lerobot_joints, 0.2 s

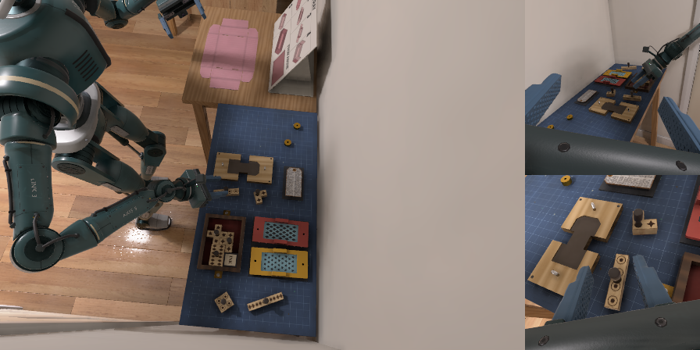R joints 19 78 -55 119 14 -23 -122, 449 -299 92, 73 28 -62, 36 -93 0, 46. L joints 0 36 13 131 -73 64 -63, 374 155 332, 34 -94 -7, -89 -29 -34, 110. Torso joints 445. Base. Camera 503 -697 1016, 8 42 -90, 99 -9 5
{"right_j1.pos": 19.4, "right_j2.pos": 78.5, "right_j3.pos": -55.2, "right_j4.pos": 119.4, "right_j5.pos": 13.8, "right_j6.pos": -23.4, "right_j7.pos": -121.5, "right_grip.pos": 42, "left_j1.pos": -0.3, "left_j2.pos": 35.5, "left_j3.pos": 12.5, "left_j4.pos": 130.8, "left_j5.pos": -72.5, "left_j6.pos": 64.1, "left_j7.pos": -63.0, "left_grip.pos": 100, "t1.pos": 444.9, "forward.pos": 0.0, "left.pos": 0.0, "turn_left.pos": 0.0}

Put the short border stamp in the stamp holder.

{"right_j1.pos": 19.9, "right_j2.pos": 77.5, "right_j3.pos": -55.6, "right_j4.pos": 118.6, "right_j5.pos": 14.2, "right_j6.pos": -23.4, "right_j7.pos": -122.5, "right_grip.pos": 42, "left_j1.pos": -0.3, "left_j2.pos": 35.5, "left_j3.pos": 12.5, "left_j4.pos": 130.8, "left_j5.pos": -72.5, "left_j6.pos": 64.1, "left_j7.pos": -63.1, "left_grip.pos": 100, "t1.pos": 444.9, "forward.pos": 0.0, "left.pos": -0.1, "turn_left.pos": 0.0}
